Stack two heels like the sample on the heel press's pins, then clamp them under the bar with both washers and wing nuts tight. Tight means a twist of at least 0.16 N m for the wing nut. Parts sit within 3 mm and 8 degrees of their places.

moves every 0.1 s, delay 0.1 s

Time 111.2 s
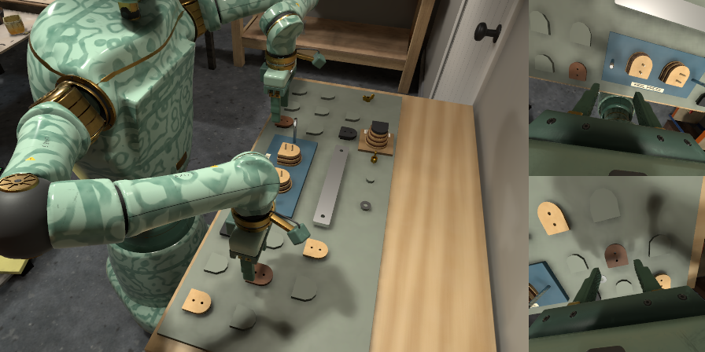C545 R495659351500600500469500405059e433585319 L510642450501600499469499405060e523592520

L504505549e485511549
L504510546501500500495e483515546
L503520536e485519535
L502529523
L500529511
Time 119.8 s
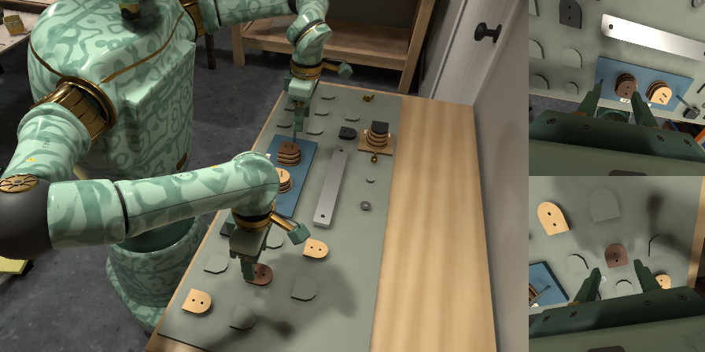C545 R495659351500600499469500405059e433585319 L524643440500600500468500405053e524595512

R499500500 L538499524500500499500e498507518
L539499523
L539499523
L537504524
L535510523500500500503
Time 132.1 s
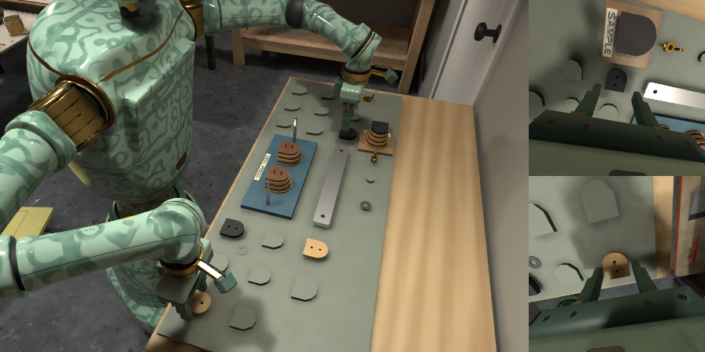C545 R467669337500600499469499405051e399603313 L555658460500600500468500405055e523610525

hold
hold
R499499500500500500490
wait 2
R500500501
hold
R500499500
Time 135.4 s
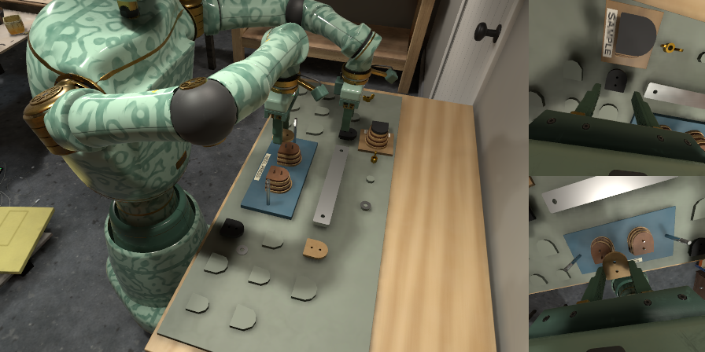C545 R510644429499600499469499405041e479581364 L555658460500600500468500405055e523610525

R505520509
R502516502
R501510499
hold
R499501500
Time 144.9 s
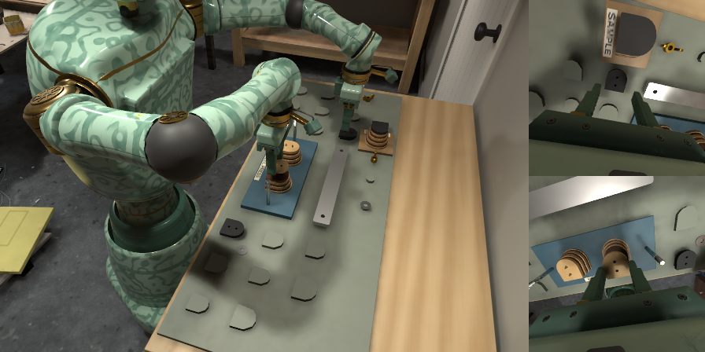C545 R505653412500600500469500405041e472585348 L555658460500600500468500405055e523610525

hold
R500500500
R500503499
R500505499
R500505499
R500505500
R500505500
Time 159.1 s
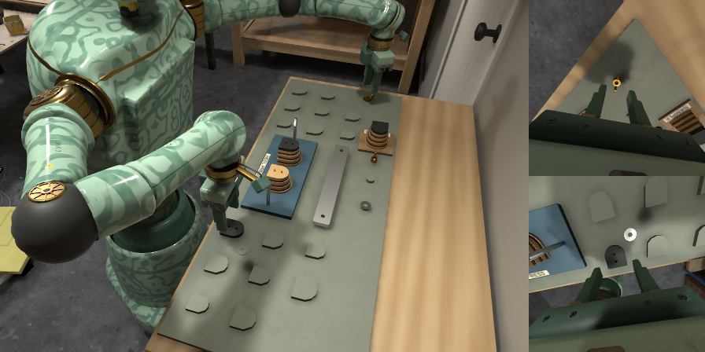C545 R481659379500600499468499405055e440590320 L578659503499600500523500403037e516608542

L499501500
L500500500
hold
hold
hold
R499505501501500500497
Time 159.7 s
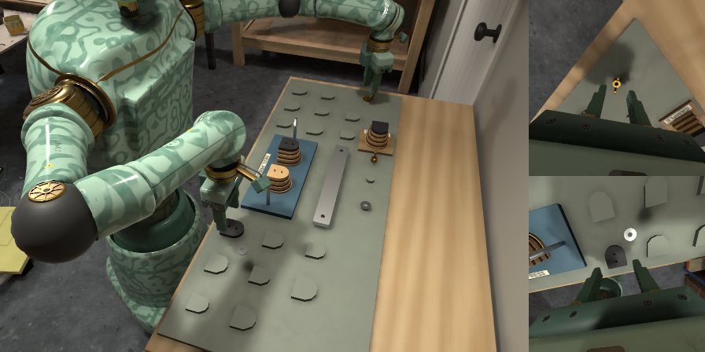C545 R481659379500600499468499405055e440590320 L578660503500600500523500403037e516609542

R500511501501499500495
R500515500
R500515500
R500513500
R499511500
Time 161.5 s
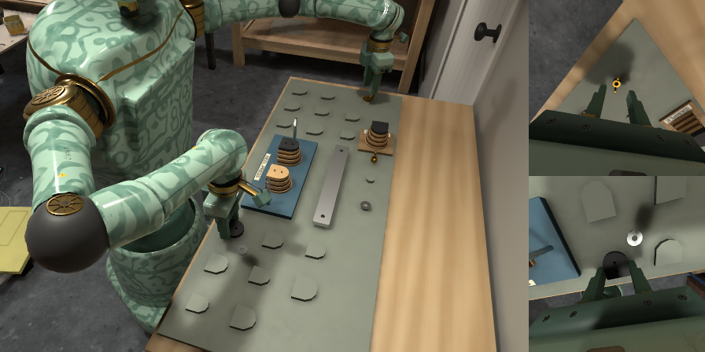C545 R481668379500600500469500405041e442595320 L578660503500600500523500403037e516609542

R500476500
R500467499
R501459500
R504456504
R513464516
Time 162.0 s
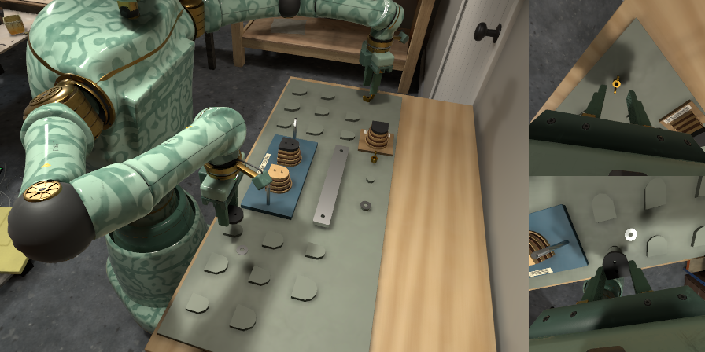C545 R481654379500600500469500405041e439588320 L578660503500600500523500403037e516609542

R521477529
R528489538
R530497541
R530500541500501499500
R529501540
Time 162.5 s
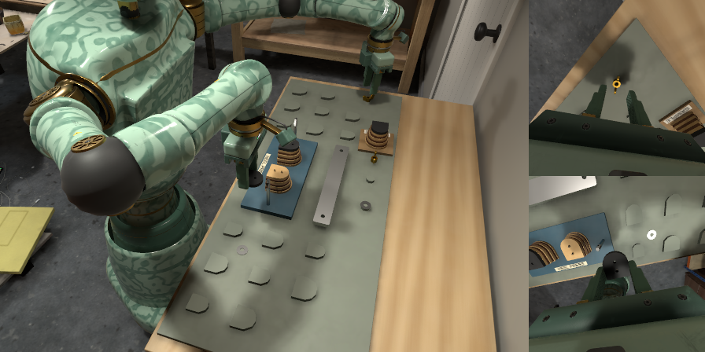C545 R493643394499600499469499405041e455580332 L578660503500600500523500403037e516609542

R526506536
R522512530
R514517519
R506520509
R501517503
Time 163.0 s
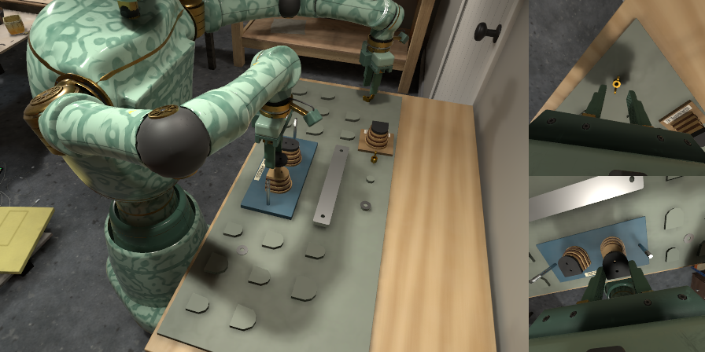C545 R505648411500600499468499405041e471582347 L578660503500600500523500403037e516609542

R500511500
R499505500
hold
hold
R500500500
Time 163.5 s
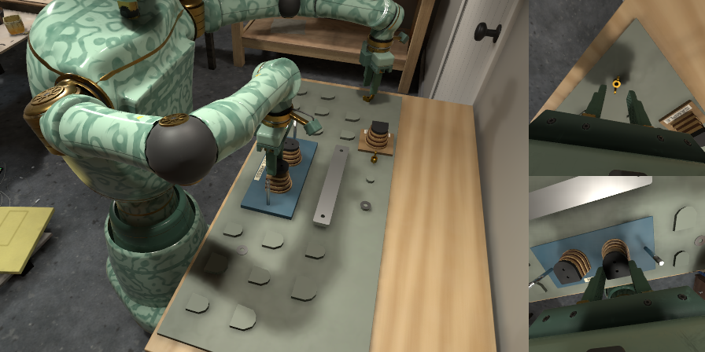C545 R505653412500600500468500405041e472586348 L578660503500600500523500403037e516609542

hold
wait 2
R500501500
R500504500500499500500
R500505500
R500505500
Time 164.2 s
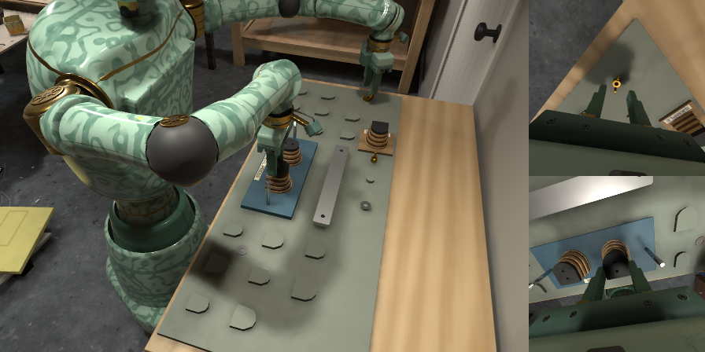C545 R506654411500600500469500405041e472586348 L578660503500600500523500403037e516609542

R499504500
R499504500
R499503500
hold
hold
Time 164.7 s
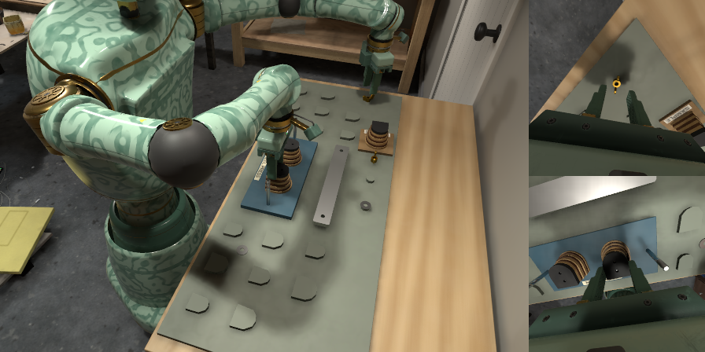C545 R506656412500600500469500405041e473587348 L578660503500600500523500403037e516609542

hold
R499500499500500500514
R499500499500500500508
hold
hold
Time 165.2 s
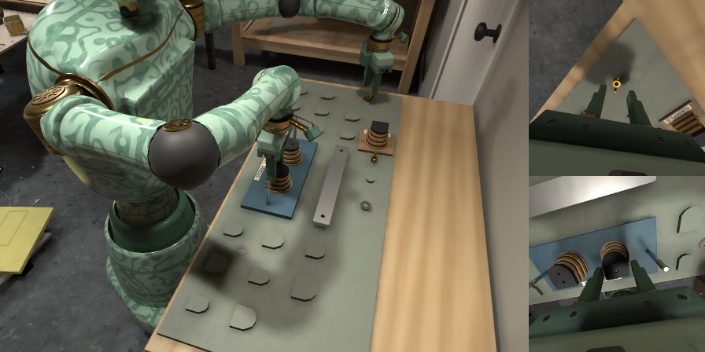C545 R506657411500600500469500405049e473588348 L578660503500600500523500403037e516609542

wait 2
R500498501
R500495501
R500492501
R501490500500502500504
R505488500500508500500
R510488501500515500500
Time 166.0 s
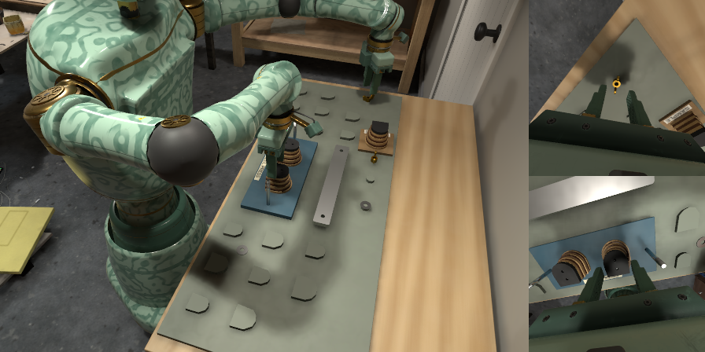C545 R506654411500600500468500405052e472586348 L578660503500600500523500403037e516609542

R513491501500518500497
R515495501500519500500
R516498501500519500500
R516500502500519500500
R516500502500519500500
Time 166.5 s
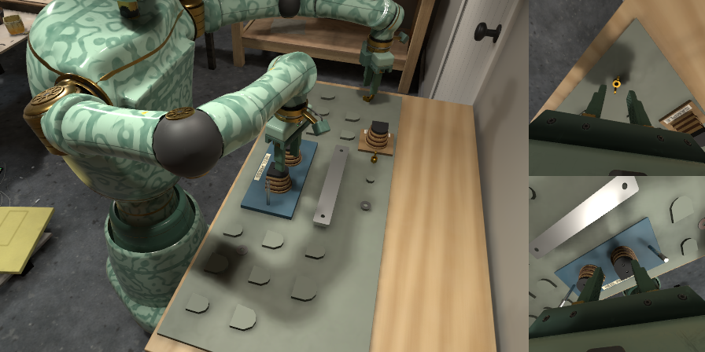C545 R513650412499600500440499420050e474585351 L578660503500600500523500403037e516609542

R516500501500519499500
R516501501500519499505
R516501501500519500500
R516501501500518500497
R516500500500518499500
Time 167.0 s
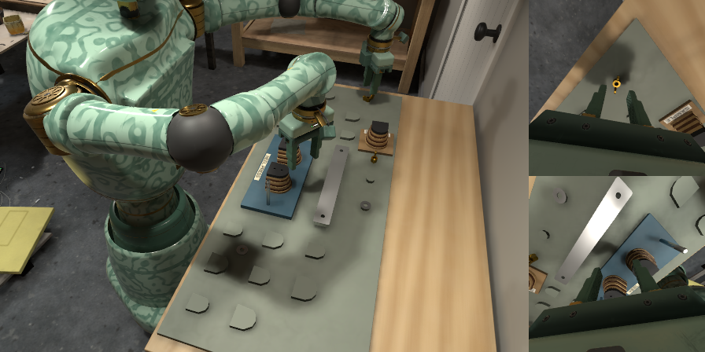C545 R522651413499600500416499446055e478587356 L578660503500600500523500403037e516609542

R515500500500519499500
R516500500500519500500
R517500500500519500500
R517501500500519499500
R516502501499519499500
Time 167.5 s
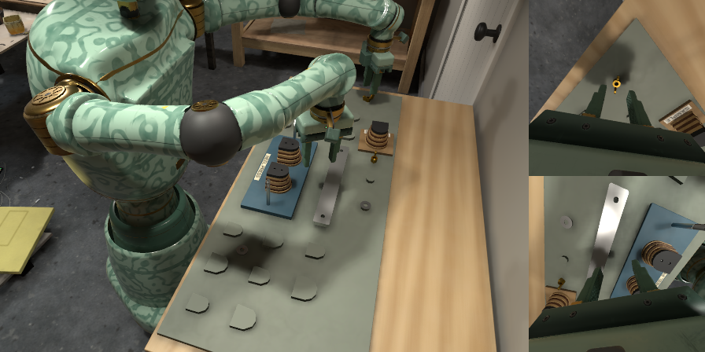C545 R531651412499600500403499475052e480589361 L578660503500600500523500403037e516609542

R515504502499518499505
R512508502500518499500
R509512500500518500500
R506513500500517500497
R503513500500516499500
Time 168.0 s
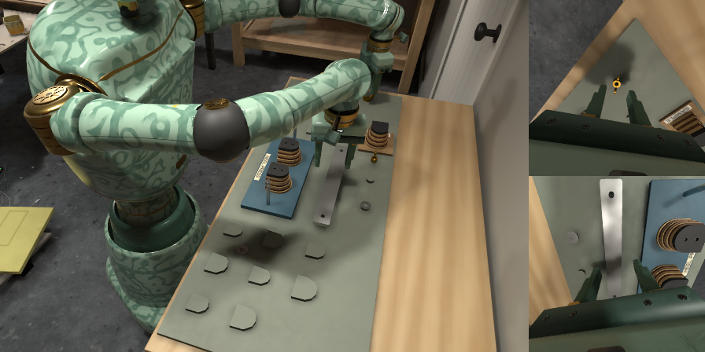C545 R539655413499600500401499513057e483593367 L578660503500600500523500403037e516609542

R500511501500511499500
R499508500500506500500
R499505500500503500500
hold
R500500500
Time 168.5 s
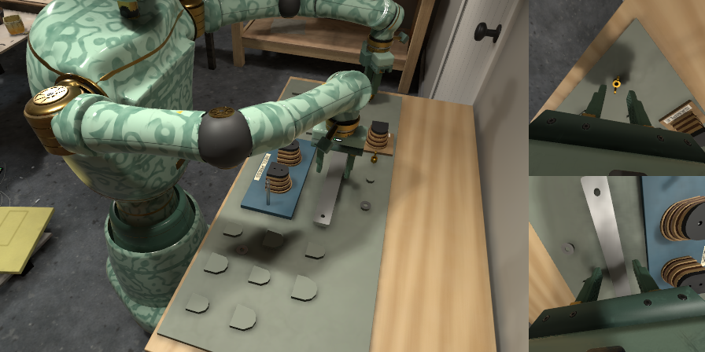C545 R540660413499600500405499531054e484596367 L578660503500600500523500403037e516609542

hold
hold
R501504500500500500494
R502509500500500499492
R501513500
R500514500
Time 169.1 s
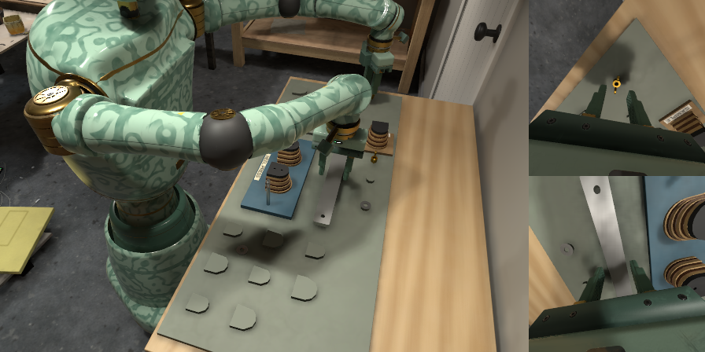C545 R540663413500600500405500531046e484598367 L578660503500600500523500403037e516609542

R500513500
R500509500
R500506499
R500503499
R500501500
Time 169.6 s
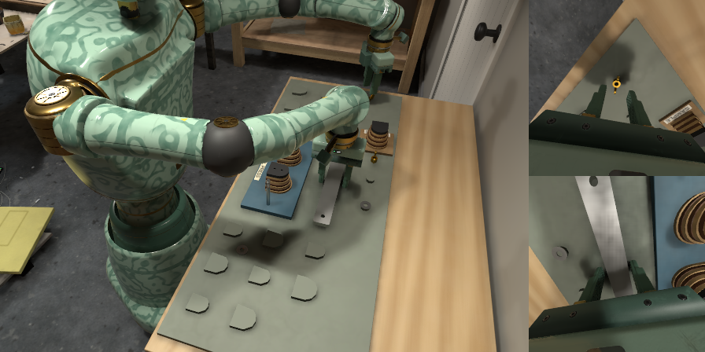C545 R541669413500600500405500531046e485601368 L578660503500600500523500403037e516609542

hold
hold
R499499500500500500474
hold
hold
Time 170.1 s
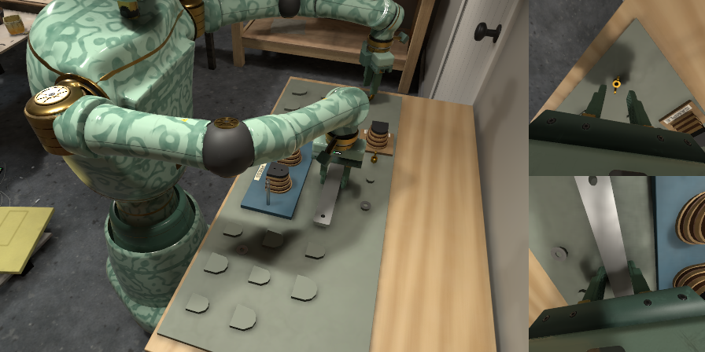C545 R541669413500600500405500531035e485602368 L578660503500600500523500403037e516609542

hold
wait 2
R499495499
R499490499
R500483500
R500477501
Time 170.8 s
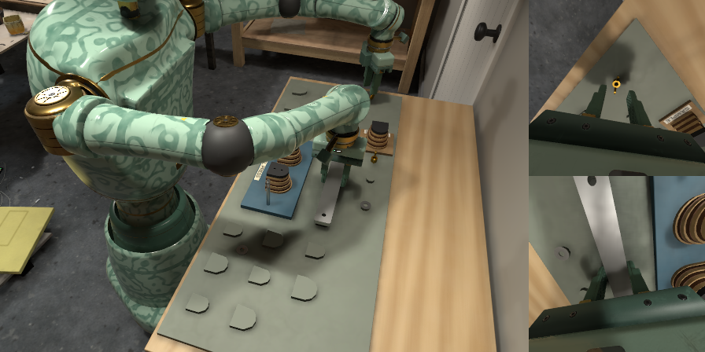C545 R541667412500600500405500531035e484601367 L578660503500600500523500403037e516609542

R500469501
R499465501
R497464501
R495466502
R486472506
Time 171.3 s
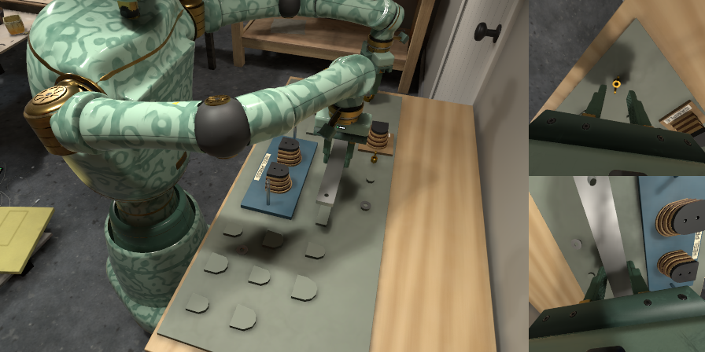C545 R540650413500600500405500531035e483591368 L578660503500600500523500403037e516609542

R477480509
R471488510
R468494510
R467498510501499501500
R466499510
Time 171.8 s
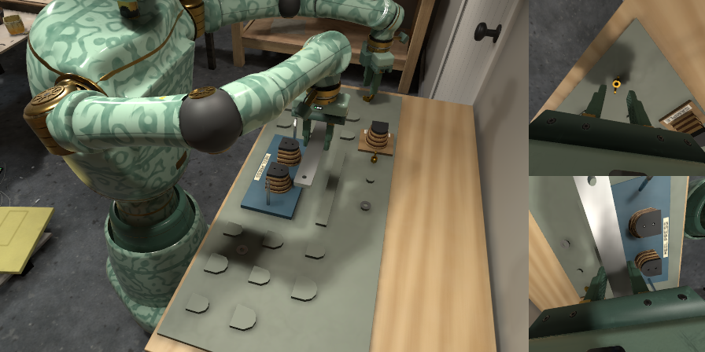C545 R527643418500600500405500531035e480585363 L578660503500600500523500403037e516609542

R468499508500500501500
R472500508
R478501507
R483503506
R490503504
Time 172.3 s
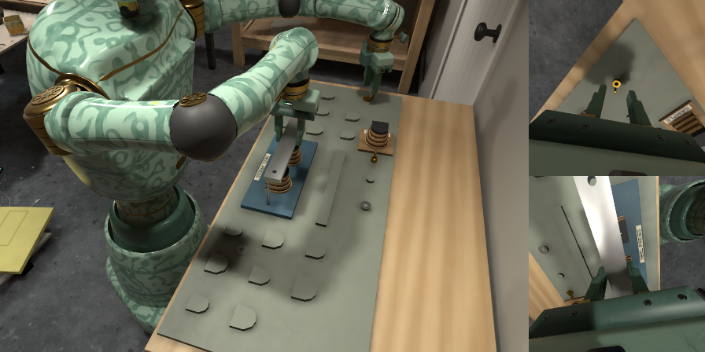C545 R513644422500600500405500531035e478585358 L578660503500600500523500403037e516609542

R495503502
R497502501
hold
hold
hold
R498502500
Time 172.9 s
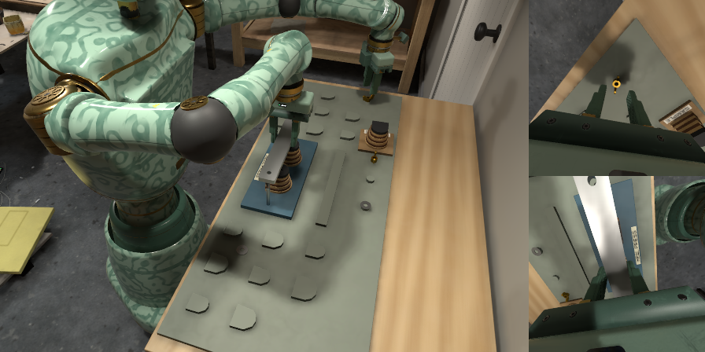C545 R511645423499600500405499531035e478586358 L578660503500600500523500403037e516609542

R497505500e501507498
R498504500
R500501500
hold
R499499500
R499499500
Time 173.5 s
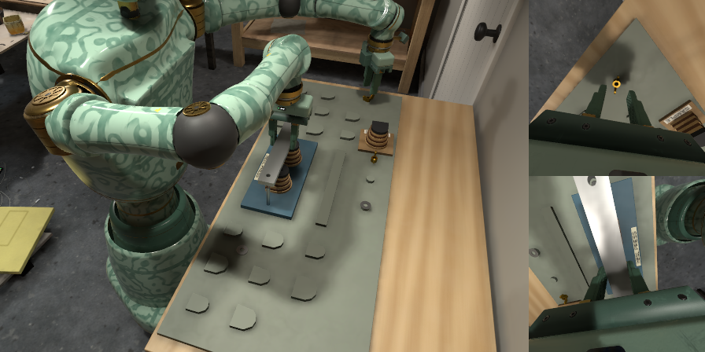C545 R510647423499600500405499531035e479588358 L578660503500600500523500403037e516609542

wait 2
R500499500500501500500
R500500500
hold
R499501500
R499502500
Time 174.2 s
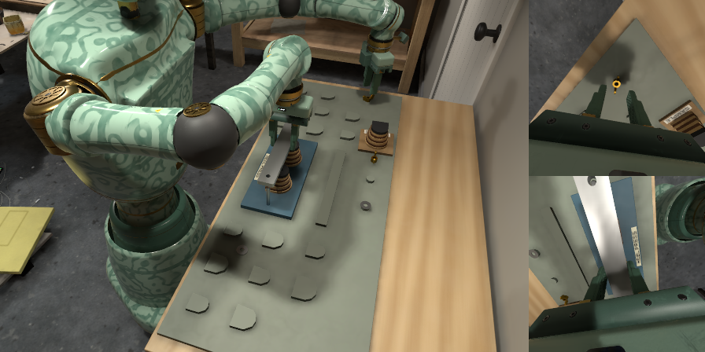C545 R511648422499600500405499532035e479588358 L578660503500600500523500403037e516609542

R499503500
R499503500
R499503500
R500503500
R500504500
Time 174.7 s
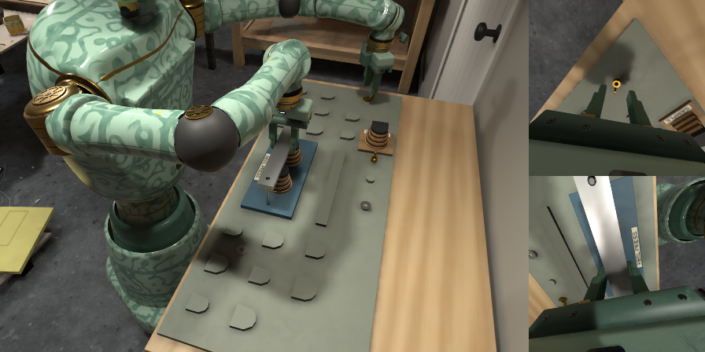C545 R511650423499600500405499531035e479589357 L578660503500600500523500403037e516609542

R499503500
R499503500
R499503500
R499503500
R499503500
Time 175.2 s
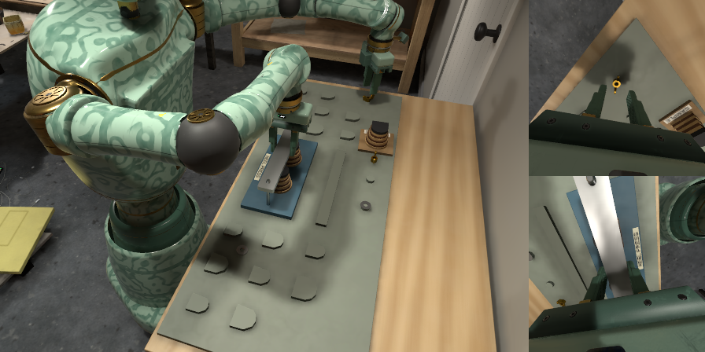C545 R511652422499600500405499532035e479591357 L578660503500600500523500403037e516609542

R499504500
R500504501
R500503501
hold
hold
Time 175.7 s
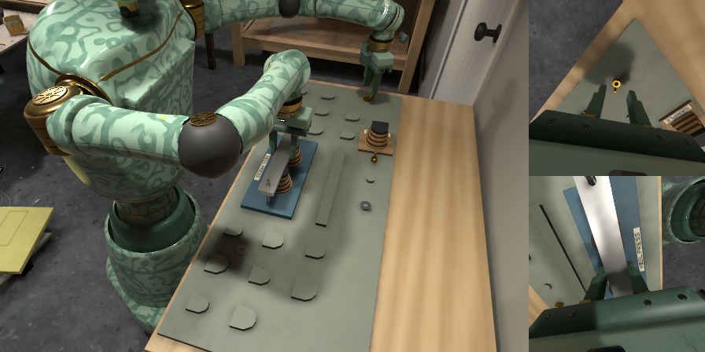C545 R511655423499600500405499532035e480592358 L578660503500600500523500403037e516609542

R499499500
hold
R499500500500500500515
R499500500500500500510
hold
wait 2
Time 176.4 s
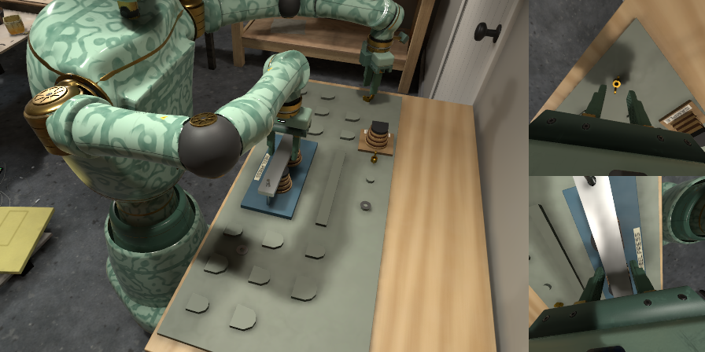C545 R511655423499600500405499531045e480592358 L578660503500600500523500403037e516609542

hold
R500494500
R501488499
R508483494
R517483489
R527489483
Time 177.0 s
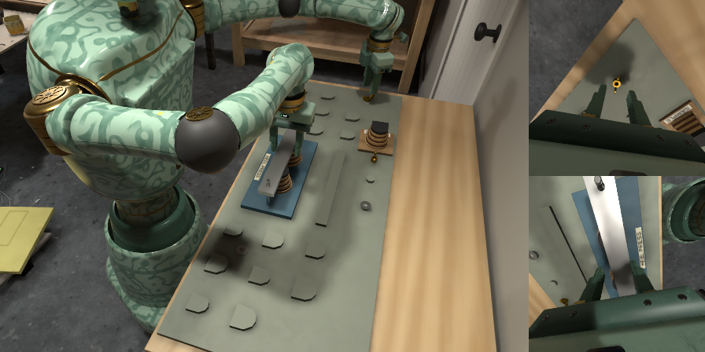C545 R513650421499600500405499531045e479590357 L578660503500600500523500403037e516609542

R534496479500500500503
R538501477
R539504477500500499493
R538507478
R538510478500500499497
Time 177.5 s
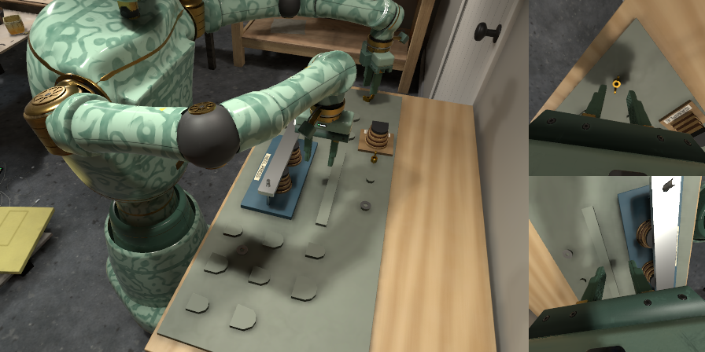C545 R532649410499600501405499531041e480589359 L578660503500600500523500403037e516609542

R539512478
R539512478
R535511480
R529511483499500499500
R520514488
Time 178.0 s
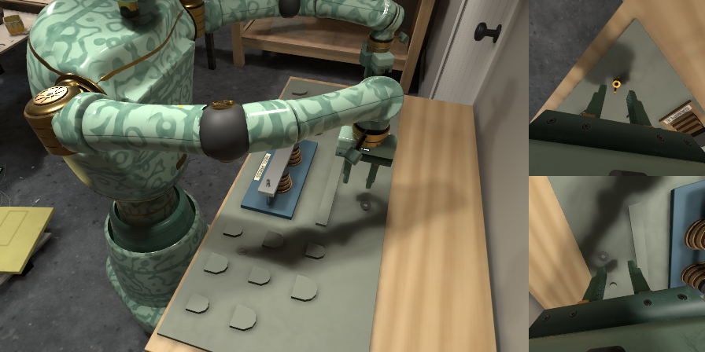C545 R551655399499600501405499532038e484595369 L578660503500600500523500403037e516609542

R511517493
R505515497
R502509499
R501504500
hold
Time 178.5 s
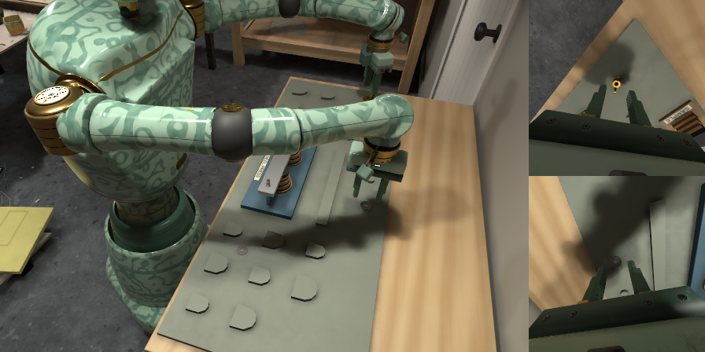C545 R557662396499600500405499532038e487601376 L578660503500600500523500403037e516609542

hold
hold
R501504500500500500496
R502508500500500500494
R501511501
R500511500
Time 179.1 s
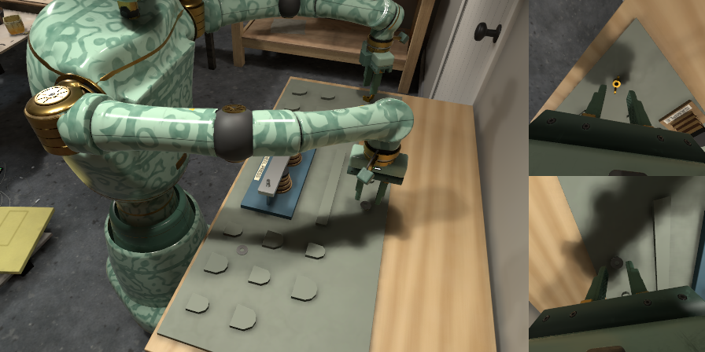C545 R557665396499600500405499532032e487602377 L578660503500600500523500403037e516609542

R500509500
R500507500
R499505501
R499502500
hold
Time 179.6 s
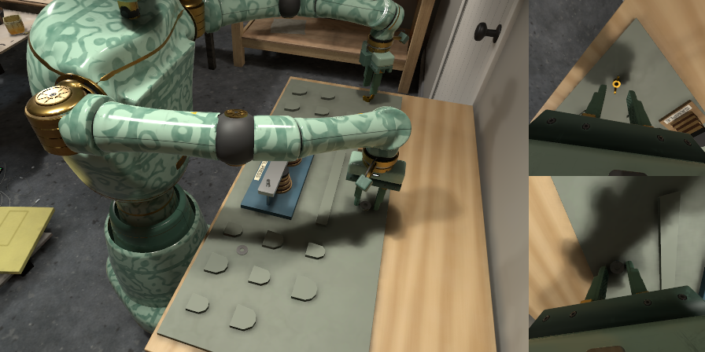C545 R558669396499600500405499531032e487605378 L578660503500600500523500403037e516609542

R500499500500500500477
hold
hold
hold
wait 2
R499493500
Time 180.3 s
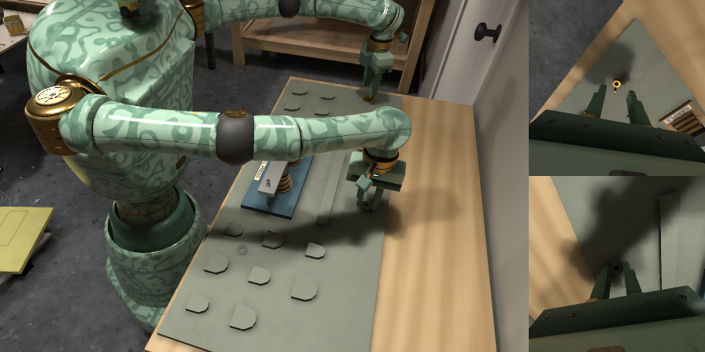C545 R558669396499600500405499531022e487605379 L578660503500600500523500403037e516609542

R499486501
R496478504
R492474510
R485473520
R478476530
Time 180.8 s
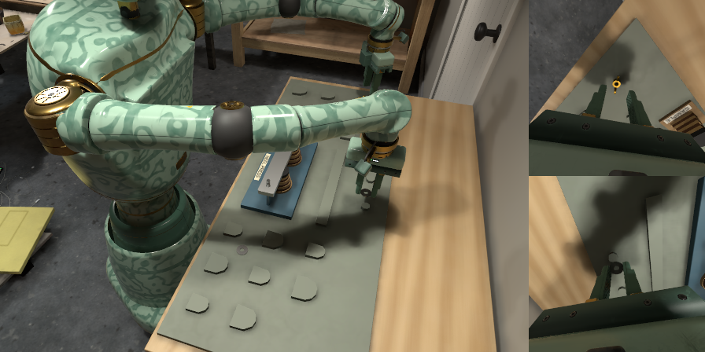C545 R556660399500600500405500532022e487600376 L578660503500600500523500403037e516609542

R475479535
R473481538
R473481539
R473481538
R473484538e500492507
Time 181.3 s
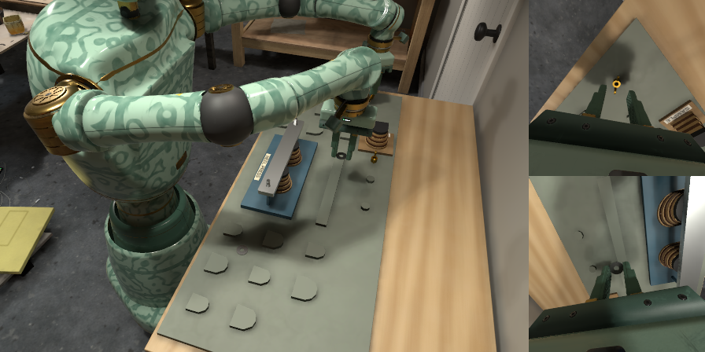C545 R542649418500600500405500531022e485590373 L578660503500600500523500403037e516609542

R472487539e501495509
R471492540
R471496539
R473499537
R476500533
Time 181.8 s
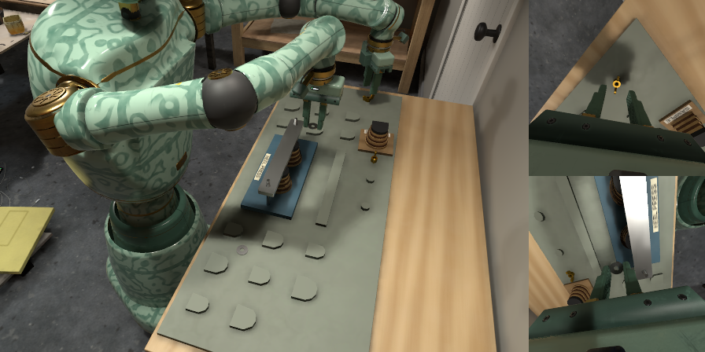C545 R527644439500600500405500532022e485587379 L578660504500600500523500403037e516609542

R481501526
R485502520
R491503512
R495503506
R498502502
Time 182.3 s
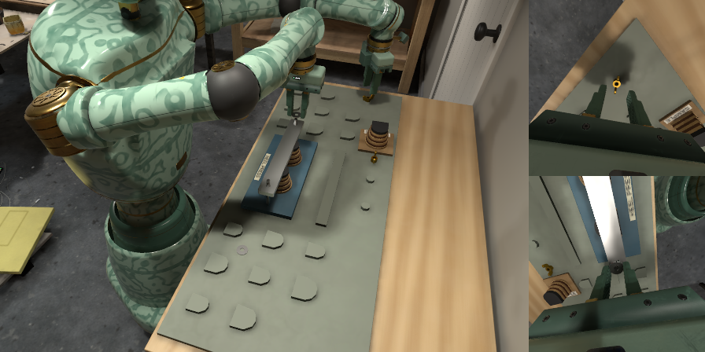C545 R520645450500600500405500532022e486587385 L578660503500600500523500403037e516609542

R499501500
hold
hold
hold
R500501501
R501503502
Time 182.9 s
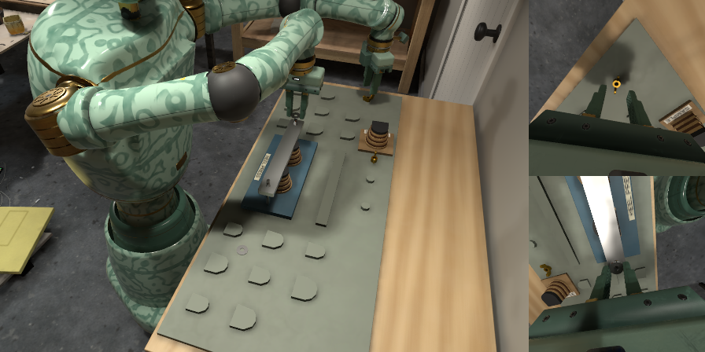C545 R519646450499600500405499531022e486587385 L578660503500600500523500403037e516609542

R501504502
R500503501
R500503501
R500504500
R500504500
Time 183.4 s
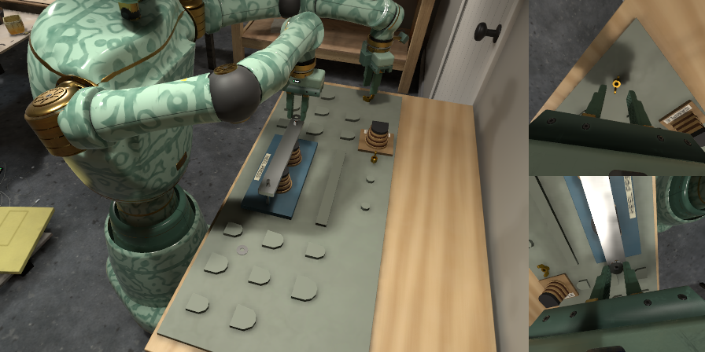C545 R520648451499600500405499531022e486589386 L578660503500600500523500403037e516609542

R499499500
hold
hold
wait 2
R500500500
hold
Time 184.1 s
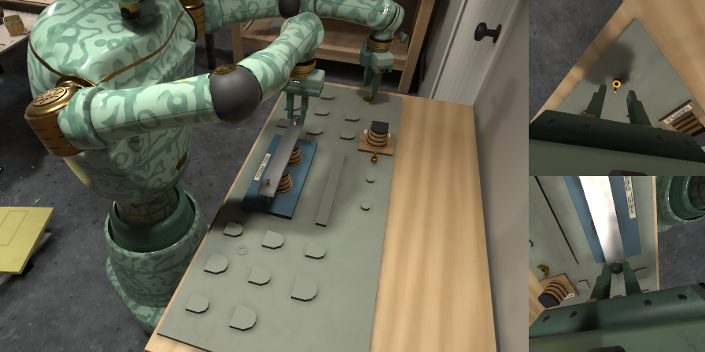C545 R520648451499600500405499531022e486589386 L578660503500600500523500403037e516609542

hold
R499499499
hold
R499500499
R499501500
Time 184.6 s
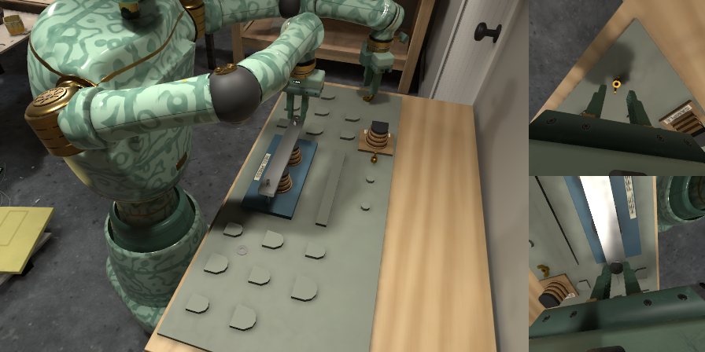C545 R520648450499600500405499531022e486589386 L578660503500600500523500403037e516609542

R499501500
R499502500
R500503500
R500504500
R499504500
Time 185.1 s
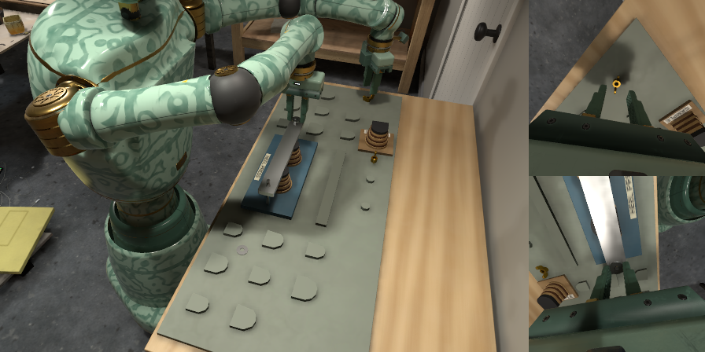C545 R520650450499600500405499531022e487589386 L578660503500600500523500403037e516609542

R499504500
R500504500
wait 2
R499500500
hold
R500500500500500500514
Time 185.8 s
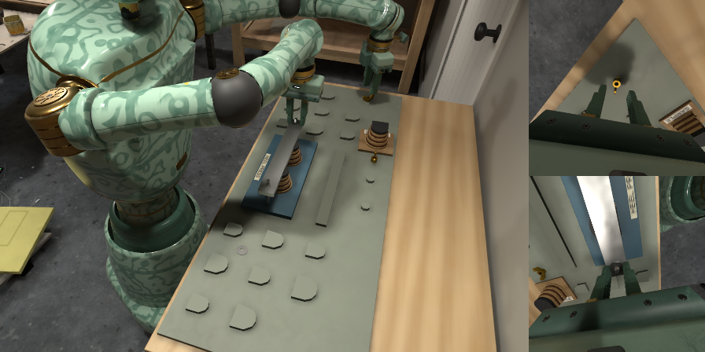C545 R520652450499600500405499531022e487591386 L578660503500600500523500403037e516609542

R500499500500500500510
hold
hold
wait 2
R499493499
R498486497
